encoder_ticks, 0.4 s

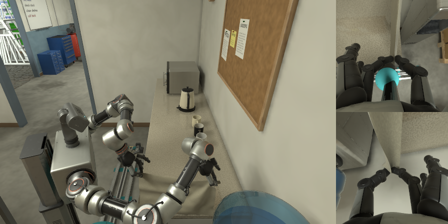R joints 102 54 -72 81 -113 100 141, 661 -433 1134, 45 -25 -86, 51 86 1, 0, tips 0 -12 144, 23 77 145, 0 5 146, -23 77 145. L joints 125 -16 -81 85 -86 82 -15, 348 -244 1135, 45 -26 -86, -51 -86 -1, 0, tips 0 14 144, 23 -77 145, 0 -3 142, -23 -77 145. Torso joints 622. Base. Camera 200 -967 1877, 33 81 -48, 92 -38 0
3211,2663,1229,2973,762,3187,3655,0,0,-12,144,23,77,145,0,5,146,-23,77,145,3475,1868,1122,3017,1071,2986,1874,0,0,14,144,23,-77,145,0,-3,142,-23,-77,145,622,0,0,2048

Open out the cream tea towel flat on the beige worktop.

3168,2594,1238,2918,780,3146,3686,0,0,-1,139,23,77,145,0,-13,136,-23,77,145,3442,1932,1077,3078,1070,3005,1851,0,0,3,139,23,-77,145,0,5,139,-23,-78,145,622,0,0,2048
